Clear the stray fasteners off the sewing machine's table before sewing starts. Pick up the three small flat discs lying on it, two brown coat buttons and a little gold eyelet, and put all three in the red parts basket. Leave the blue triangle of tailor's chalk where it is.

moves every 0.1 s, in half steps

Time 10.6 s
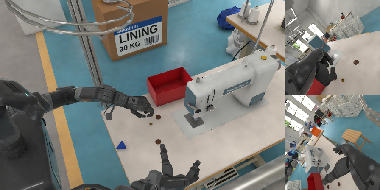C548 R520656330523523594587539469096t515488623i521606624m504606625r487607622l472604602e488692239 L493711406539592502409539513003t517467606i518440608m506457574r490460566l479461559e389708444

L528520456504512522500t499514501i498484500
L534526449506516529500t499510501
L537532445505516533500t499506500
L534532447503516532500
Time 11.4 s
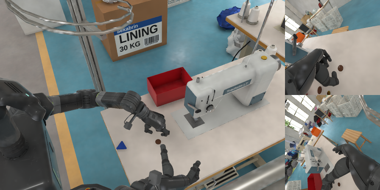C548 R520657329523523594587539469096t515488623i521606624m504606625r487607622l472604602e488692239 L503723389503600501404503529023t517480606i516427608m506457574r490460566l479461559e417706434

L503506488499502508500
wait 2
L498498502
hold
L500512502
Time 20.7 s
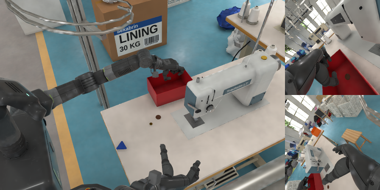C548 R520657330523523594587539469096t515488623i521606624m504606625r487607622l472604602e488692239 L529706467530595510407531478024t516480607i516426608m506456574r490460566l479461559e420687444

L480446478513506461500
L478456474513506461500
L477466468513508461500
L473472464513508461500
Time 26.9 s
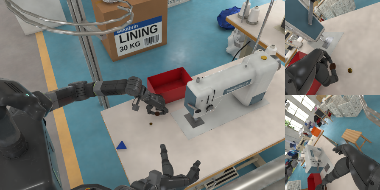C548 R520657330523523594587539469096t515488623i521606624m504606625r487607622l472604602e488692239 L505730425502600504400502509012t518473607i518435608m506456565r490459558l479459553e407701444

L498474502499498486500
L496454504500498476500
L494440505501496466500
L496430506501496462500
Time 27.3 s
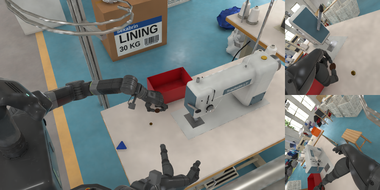C548 R520656330523523594587539469096t515488623i521606624m504606625r487607622l472604602e488692239 L505722425516599504401516507012t518473607i518435608m506455564r490458558l478459552e402701445

L495428508501494460500
L497428512503494458500
L501436518503494458500
L508440531503494458500
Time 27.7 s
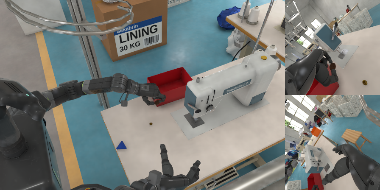C548 R520656329523523594587539469096t515488623i521606624m504606625r487607622l472604602e488692239 L506709428542590507409542504012t518473607i518435608m506455564r490458558l478459552e394703447

L513448539505492458500
L516452547505490458500
L518456554505490460500
L525460566505488464500
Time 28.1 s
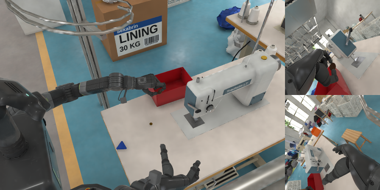C548 R520657330523523594587539469096t515488623i521606624m504606625r487607622l472604602e488693239 L510699437565575513424565501012t518473607i518435608m506455564r490458558l478459552e389706445

L536468581502484472500
L543480588495482488500
L540494581489484509500
L533506567486488527500
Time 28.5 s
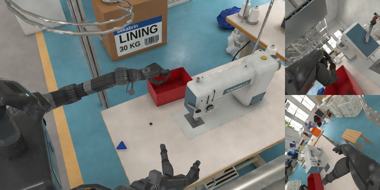C548 R520657330523524594587539469096t515488623i521606624m504606625r487607622l472604602e488693239 L518695453569570518431571492012t518473607i518435608m506455564r490458558l478459552e394706444

L526514554485490537500t499498499
L521518542485490539500
L519526534487490539500
L518532528487492539500
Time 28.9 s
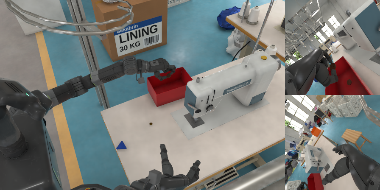C548 R520656330523523594587539469096t515488623i521606624m504606625r487607622l472604602e488692239 L522699462548586514416550480013t517473607i518435608m506455564r490458558l478459552e405696447

L514540523487494539500
L511548517487494539500
L509560513487494537500
L507574511487494535500
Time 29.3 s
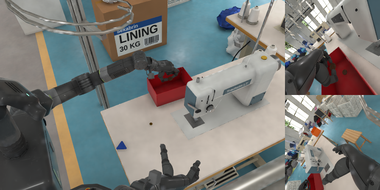C548 R520657330523524594587539469096t515488623i521606624m504606625r487607622l472604602e488692239 L524710466523597507407524473013t517473607i518435608m506455564r490458558l478459552e416690445

L505592506489496531500
L502598502492498523500
L500590500497500516500
L500566500499500508500
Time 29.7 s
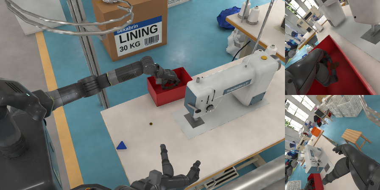C548 R520657330523524594587539469096t515488623i521606624m504606625r487607622l472604602e488692239 L524728467506600501405506471013t517473607i518435608m506455564r490458558l478459552e423691441

L500546500500500504500
L498528500
hold
hold
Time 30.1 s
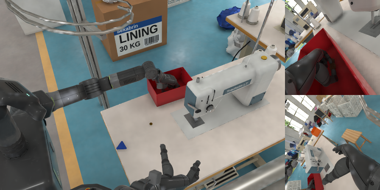C548 R520656330523523594587539469096t515488623i521606624m504606625r487607622l472604602e488692239 L524736467504600501404504471013t517473607i518435608m506455564r490458558l478459552e424693439

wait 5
L500496500
hold
hold
hold
Lt499498499
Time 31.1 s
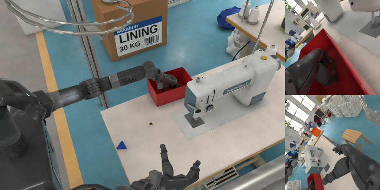C548 R520657330523523594587539469096t515488623i521606624m504606625r487607622l472604602e488692239 L524735467504600501404504471013t517473607i518435608m506455564r490458558l478459552e424692439

Lt499499499i500502499
Lt500501500i500499500
hold
Lt500503500i500498500
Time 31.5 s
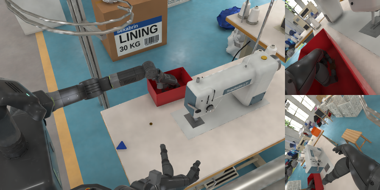C548 R520657330523523594587539469096t515488623i521606624m504606625r487607622l472604602e488692239 L524735467504600501404504471013t517473607i518434608m506455564r490458558l478459552e424692439

Lt499506500i499494500m500501503r500500502l500501502
Lt500505500i499494500m500500506r500501504l500500503
Lm500500506l500502505
Lm500500506
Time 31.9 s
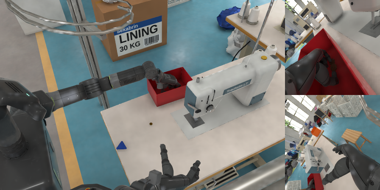C548 R520657330523523594587539469096t515488623i521606624m504606625r487607622l472604602e488692239 L524735467504600501404504471022t517479607i517428608m506456570r490459561l478459555e424692439

Lm500501504r500500502l500500502
L498494498r500500502l501500502
L498472498500500498500r500500502
L496442500502500496500m500500501r500500502l501501502
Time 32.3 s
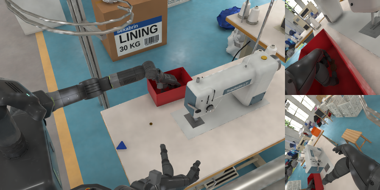C548 R520657330523523594587539469096t515488623i521606624m504606625r487607622l472604602e488692239 L524734466504600501404504471022t517479607i517428608m506457573r490459563l478461558e424692439

L496408500503500490500r500500502e484476525
L494392500505500484500
L492394495508502475500
L489404491513506467500r500501501
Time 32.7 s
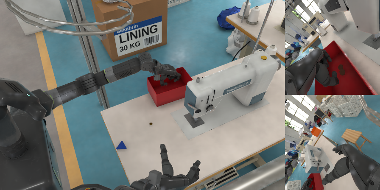C548 R520656330523523594587539469096t515488623i521606624m504606625r487607622l472604602e488692239 L524715466515599505405516471022t517479607i517428608m506457574r490459565l479461560e419689444

L485422485513506461500
L482434480515508459500
L480450474513508461500
L477458468515508461500
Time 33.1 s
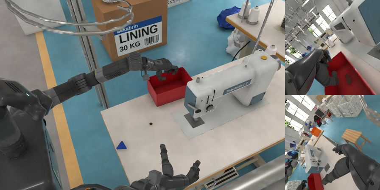C548 R520656330523523594587539469096t515488623i521606624m504606625r487607622l472604602e488692239 L522701463540591513412542479022t517479607i517428608m506457574r490460566l479461560e408694448

L473468460513508461500
L468474453513510461500
L462478445515512463500
L457482434515512463500
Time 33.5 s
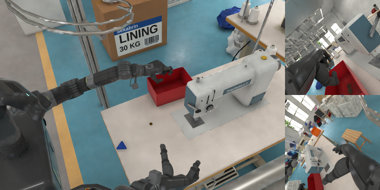C548 R520657330523523594587539469096t515488623i521606624m504606625r487607622l472604602e488693239 L517695455563575518425565489022t517479607i517428608m506457574r490460566l479461560e395702447

L450490420512514475500
L446500405509516489500
L448514405505518508500
L453532412500516526500
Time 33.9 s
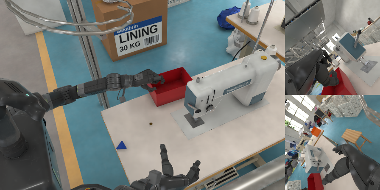C548 R520656330523523594587539469096t515488623i521606624m504606625r487607622l472604602e488693239 L508695438572567516432573501022t517479607i517428608m506457574r490460566l479461560e385708444

L460540426497514538500
L467542435495512542500
L472542444495512542500
L476544450495510542500
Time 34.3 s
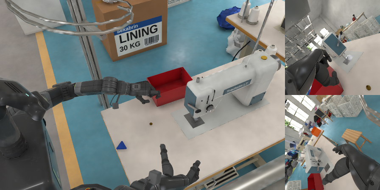C548 R520656330523523594587539469096t515488623i521606624m504606625r487607622l472604602e488693239 L500704424553584508415553506022t517479607i517428608m506457574r490460566l479461560e385704447

L481544462495510542500
L488544471494508544500
L494544479496508544500
L497544484497506542500
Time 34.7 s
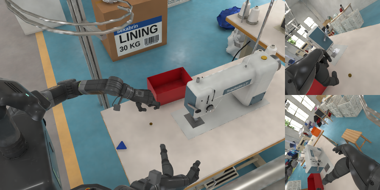C548 R520657330523523594587539469096t515488623i521606624m504606625r487607622l472604602e488693239 L497714418527596503404527510022t517479607i517428608m506457574r490460566l479461560e393701448

L497540488497506538500
L499536490495506532500
L499528492496504526500
L498520494499502518500
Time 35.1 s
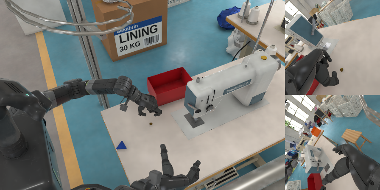C548 R520657330523523594587539469096t515488623i521606624m504606625r487607622l472604602e488693239 L496722415505600500401505513022t517479607i517428608m506457574r490460566l479461560e401700447

L498510496499502510500
hold
hold
hold
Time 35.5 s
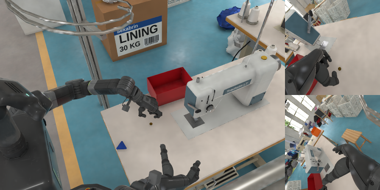C548 R520656330523523594587539469096t515488623i521606624m504606625r487607622l472604602e488692239 L495723415500600499401500514022t517479607i517428608m506457574r490460566l479461560e403700446

L496524500500498498500t500495500i500504500
L496552498500498496500t500497499i501503499m500500499r500500499
L494566498i500502500m500499500r500499500
L496556498t500501499i500501499m499500500
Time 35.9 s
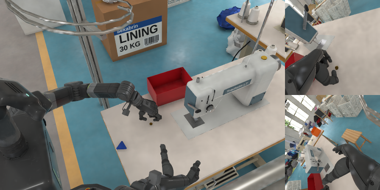C548 R520657329523523594587539469096t515488623i521606624m504606625r487607622l472604602e488693239 L495731415501600499401502514017t517476606i517431607m506456574r490460566l479461560e400703445

L498542500t500498499i500503499m500500499r500500499l500500499
L498528500t500499500i500501500m500500501r500501500l501500500
L498516500i500502500m500500499r500500499l500500499
L498508498t500499501i500500501m500500501r500500501l500500501
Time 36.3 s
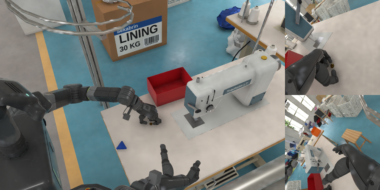C548 R520657330523523594587539469096t515488623i521606624m504606625r487607622l472604602e488692239 L495738415502600500401502513015t517475606i517432607m506456574r490460565l479461559e398705444

L498504500t500499500i500502500m500500499l500499500
Li500499501m500500501l500500501
hold
Lt501500501
hold
Li499498501
L498500502
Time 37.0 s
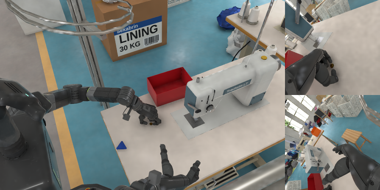C548 R520657329523523594587539469096t515488623i521606624m504606625r487607622l472604602e488693239 L495738415502600500401502514014t517474606i517433607m506457574r490460566l478461560e398705444

L500500504
Lt500501501
hold
Lt499501501
hold
Lt499498501i500502501
Lt500495500i501505500
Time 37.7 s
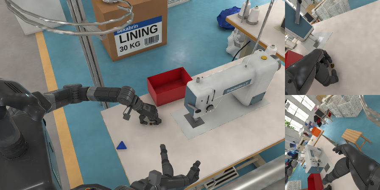C548 R520656329523523594587539469096t515488623i521606624m504606625r487607622l472604602e488693239 L495738415502600500401502514014t517473607i517432608m506456574r490460566l478461560e398705444

hold
Li500505500
Li500505500
Lt500499500i500505500
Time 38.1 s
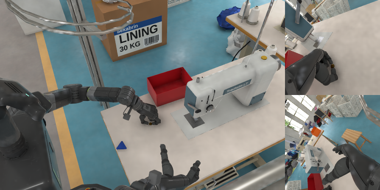C548 R520657329523523594587539469096t515488623i521606624m504606625r487607622l472604602e488693239 L495738415502600500401502514006t518469606i518439608m506457574r490460566l478461560e398705444

Lt500498500i501505500
Lt500497500i501505500
Lt500496500i500502500
L496500500t500499499i500501499m500500499r500500499l501500499
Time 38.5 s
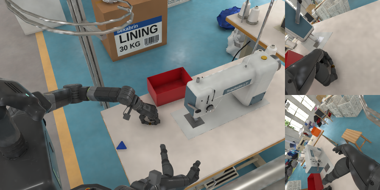C548 R520656329523523594587539469096t515488623i521606624m504606625r487607622l472604602e488693239 L495738415502600500401502514003t518468607i518441608m506457574r490460566l478461560e398705444

L498494500t500497498i500503498m500500497r500500497l501500497
L498488500t500498498
L498480500t501497498i501505498m500500497r500500497l501500497
L496478500t500497499m500500497r500500497l501500497
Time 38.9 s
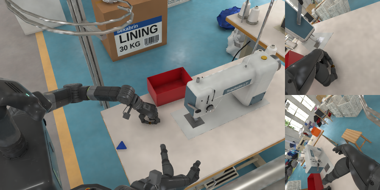C548 R520657330523523594587539469096t515488623i521606624m504606625r487607622l472604602e488693239 L495736415502600500401502513003t518467606i518441608m506456571r490460563l479461557e398705444

L496470500m500500497
L498462500m500500497r500500497l500500498
L498464502
Lm500500497r500499498l500499498
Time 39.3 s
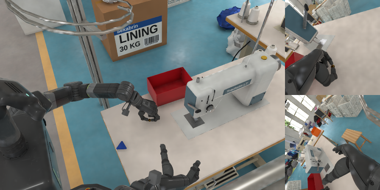C548 R520656330523523594587539469096t515488623i521606624m504606625r487607622l472604602e488692239 L495730415502600500401502513003t518467607i518441608m506456568r490460560l479461554e400703445

L498494500
hold
Lm500499498r500499499l500499499
L498494500500500498500
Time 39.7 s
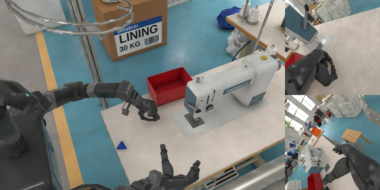C548 R520657330523523594587539469096t515488623i521606624m504606625r487607622l472604602e488693239 L495730415502600500401502513003t518467607i518441608m506456565r490459558l479460553e400702445

L498480504503500490500
L498464506504498480500r499499499
L497448510502496470500
L497440510503494466500
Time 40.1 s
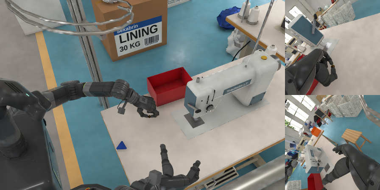C548 R520656330523523594587539469096t515488623i521606624m504606625r487607622l472604602e488692239 L495722417516599502402516512004t518467607i518441608m506455564r490458558l479459552e396702447

L499434512503494462500
L501434514503494460500
L505434518503494460500
L508438527505494460500
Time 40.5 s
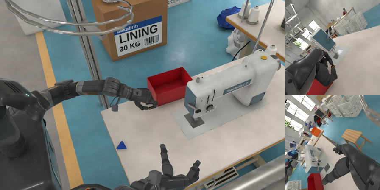C548 R520656330523523594587539469096t515488623i521606624m504606625r487607622l472604602e488693239 L497709420541591505409541509004t518467607i518441608m506455564r490458558l478459552e388702448

L515444535505492460500
L521452544505492460500
L526454550503490462500
L532456555503490462500
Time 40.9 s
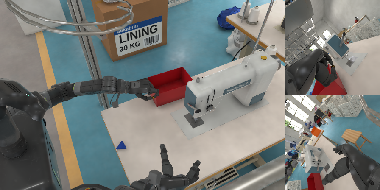C548 R520657330523523594587539469096t515488623i521606624m504606625r487607622l472604602e488693239 L503699429563577511422563505004t518467607i518441608m506455564r490458558l478459552e383705447

L541458564503488464500
L548464572501486468500
L557476583497484484500
L563490583492484501500
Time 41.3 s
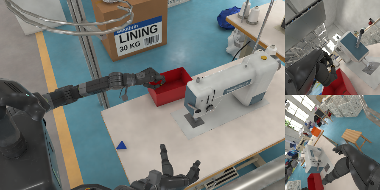C548 R520656330523524594587539469096t515488623i521606624m504606625r487607622l472604602e488693239 L513693444573566517433574498004t518467607i518441608m506455564r490458558l478459552e388708444

L560504575488486519500
L549512560487488531500
L540516547487490537500
L535518539487492537500
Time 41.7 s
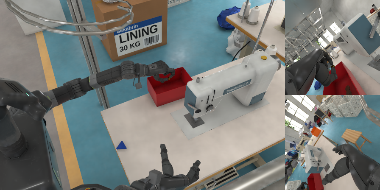C548 R520656330523523594587539469096t515488623i521606624m504606625r487607622l472604602e488692239 L523697456557581515420559486004t518467607i518441608m506455564r490458558l478459552e401700447

L531522533487492537500
L528528530487492537500
L524538522487492537500
L519548518489494537500
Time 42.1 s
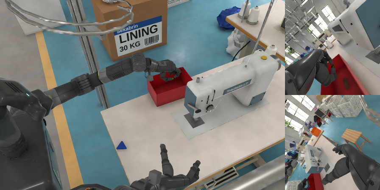C548 R520657330523523594587539469096t515488623i521606624m504606625r487607622l472604602e488692239 L528704461534594509409535478004t518467607i518441608m506455564r490458558l478459552e413692446

L515558513489494537500
L513568511489494537500
L509586507489496531500
L506596504494498524500
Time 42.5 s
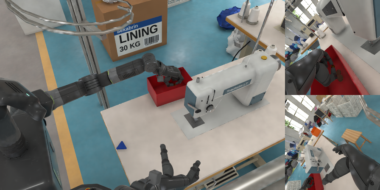C548 R520657329523523594587539469096t515488623i521606624m504606625r487607622l472604602e488692239 L529720463511599503404511474004t518467607i518441608m506455564r490458558l478459552e425688441

L502592504497498516500
L500574502499498510500
L500552502
L498534500500500502500
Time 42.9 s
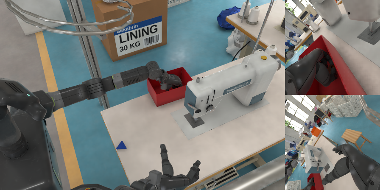C548 R520657330523523594587539469096t515488623i521606624m504606625r487607622l472604602e488692239 L530734463505600502404505473004t518467607i518441608m506455564r490458558l478459552e429690437

L498516500
hold
hold
hold
Lt500498498i500504498
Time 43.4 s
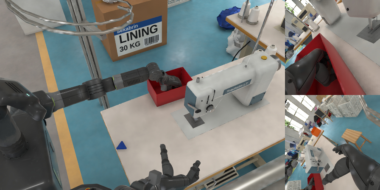C548 R520656330523523594587539469096t515488623i521606624m504606625r487607622l472604602e488692239 L529735463504600501404504473004t518467607i518441608m506455564r490458558l478459552e429690436

Lt500499499i500501499
Lt500501500i500499500
Lt500502500
Lt500503501i500498500
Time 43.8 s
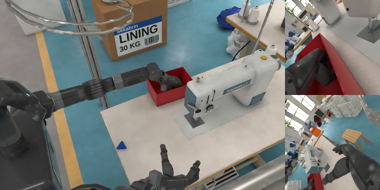C548 R520657330523523594587539469096t515488623i521606624m504606625r487607622l472604602e488692239 L529735463504600501404504473005t518468606i518441608m506455564r490458558l478459552e429690436

Lt499506501i499493500m500501503r500500502l500500502
Lt499508501i499490500m500500506r500503503
Lt499506501m500501507r500501506l500502505
Lt500502499m500500506
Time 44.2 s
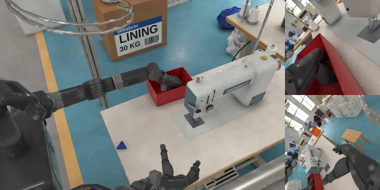C548 R520657330523523594587539469096t515488623i521606624m504606625r487607622l472604602e488692239 L529735463504600501404504473017t517476608i517432608m506456569r490460561l478460555e429690436

Lm500500504r500500504l500500503
L498492500m500500503l501500502
L498470502500500498500r500500502l501500502
L496440502502500494500e488484519
